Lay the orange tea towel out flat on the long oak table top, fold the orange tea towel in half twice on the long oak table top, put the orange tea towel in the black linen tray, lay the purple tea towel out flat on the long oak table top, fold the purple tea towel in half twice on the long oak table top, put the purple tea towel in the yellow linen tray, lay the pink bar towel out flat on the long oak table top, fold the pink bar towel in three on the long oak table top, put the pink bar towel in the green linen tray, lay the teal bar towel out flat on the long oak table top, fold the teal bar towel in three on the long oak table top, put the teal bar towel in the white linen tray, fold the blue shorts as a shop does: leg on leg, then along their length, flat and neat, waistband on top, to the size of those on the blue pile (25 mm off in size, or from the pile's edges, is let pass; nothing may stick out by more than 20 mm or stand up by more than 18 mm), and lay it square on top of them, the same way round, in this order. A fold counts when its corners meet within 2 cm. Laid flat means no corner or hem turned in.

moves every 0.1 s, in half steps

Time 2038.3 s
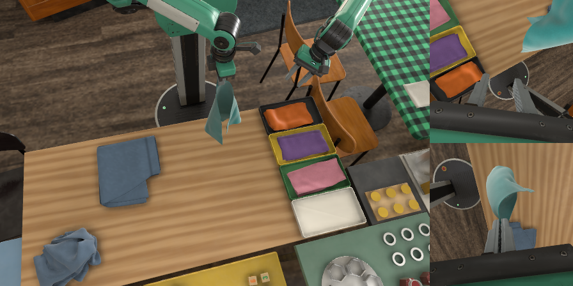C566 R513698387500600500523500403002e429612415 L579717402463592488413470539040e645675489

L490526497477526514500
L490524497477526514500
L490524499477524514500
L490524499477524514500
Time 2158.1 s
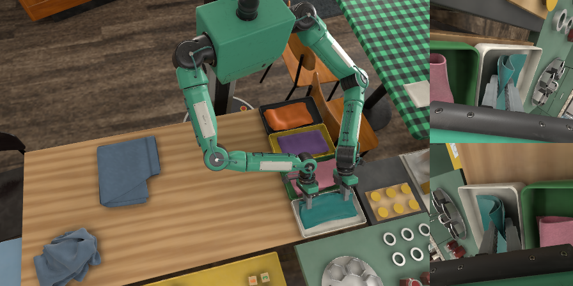C566 R613819311517572433483569570013e511774353 L655819319516572432517431430012e671774446

R497488510 L497490512
R494480518 L494480520
R494476522 L492476523
R494478523 L490478521
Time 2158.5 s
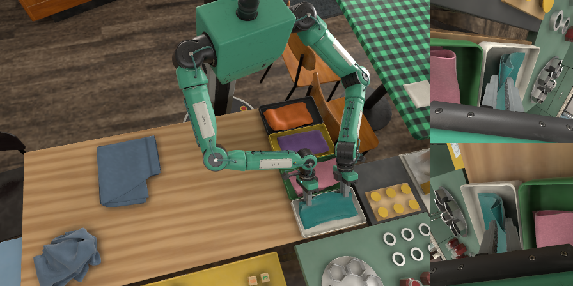C566 R612815314517572433483570570013e510774353 L654815323516572432517431430012e673773449

R492478521 L492478519
R492476519502500500500 L492476519502500500500
R492474519e501488492 L492474517
R494474520504500502500 L492472517504500500500
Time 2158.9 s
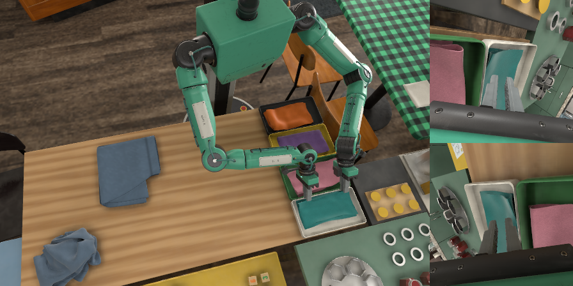C566 R611810318517573433483569571013e509773352 L653810327515573433517431429012e675771452

R495472512506500503500 L495472512506500501500
R498468504506500501500 L498470504506500501500
R498468500506500501500 L498468498506500501500
R498470500508500501500 L496468498508500503500
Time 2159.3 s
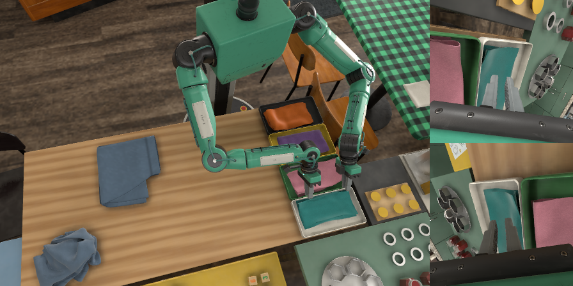C566 R611804319516576437482565574013e510770350 L653804328515576437518435426012e677768450

R498470502508500503500 L498468502508500503500
R500470502508500503500 L498466502508500501500
R500468496508500501500 L500468498508500501500
R501470488510500501500 L501470490510500501500
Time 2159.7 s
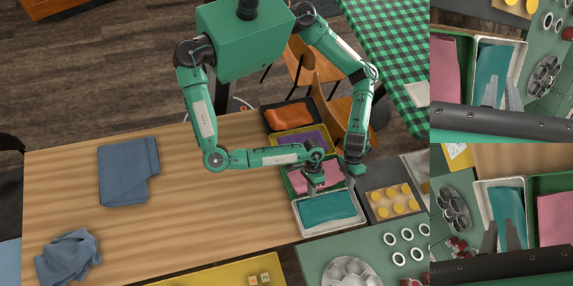C566 R611798318515580442481560578013e511767349 L653798327514580441518440422012e677764447

R499472486510500503500 L501472488510500503500
R501470486508500503500 L499468486508500503500
R501470488508500503500 L499468488508500501500
R499470488510500501500 L501470490510500501500
